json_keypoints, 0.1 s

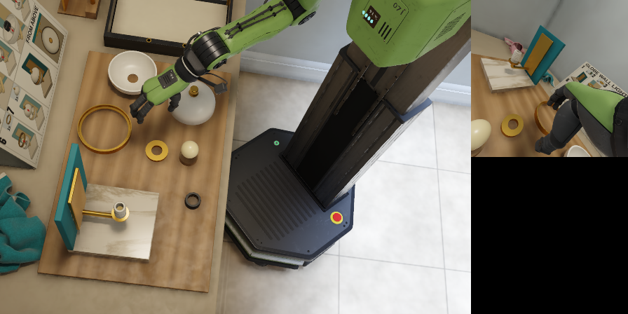R 464 -239 132, 16 -4 -99, 97 -16 17, 71, tips 15 4 125, 23 90 125, 6 90 125, -10 40 66. Base. Camera 850 295 1357, -35 -24 -90, -79 59 15
{"arm": {"points": [445.0, -234.0, 249.9, 420.1, -231.7, 124.0, 508.8, -246.5, 139.3], "thumb": [15.0, 3.6, 124.6], "index": [23.4, 89.8, 125.4], "middle": [5.8, 89.8, 125.3], "ring": [-10.1, 40.2, 66.1]}, "base": [0.0, 0.0, 0.000]}

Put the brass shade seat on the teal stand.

{"arm": {"points": [475.0, -203.8, 228.9, 436.2, -199.7, 106.6, 526.5, -211.1, 111.6], "thumb": [15.2, 3.8, 124.3], "index": [23.2, 90.2, 125.4], "middle": [5.8, 89.1, 125.3], "ring": [-10.1, 40.2, 66.5]}, "base": [0.2, 0.0, 0.000]}
